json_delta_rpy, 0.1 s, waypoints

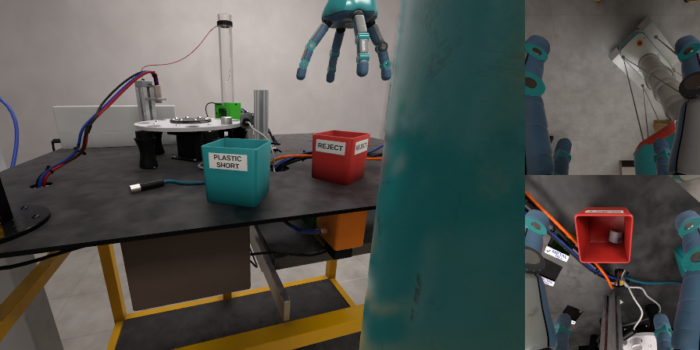R 229 -545 188, 0 0 -100, 84 54 0, 126, tips 0 -73 123, 73 0 123, 0 73 123, -73 0 123. L 419 -7 248, 0 0 -100, 0 -100 0, 126, tips 0 73 123, 73 0 123, 0 -73 123, -73 0 123. Camera 123 -81 149, 48 -83 -30, -87 -50 0

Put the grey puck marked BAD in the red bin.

{"done": true}
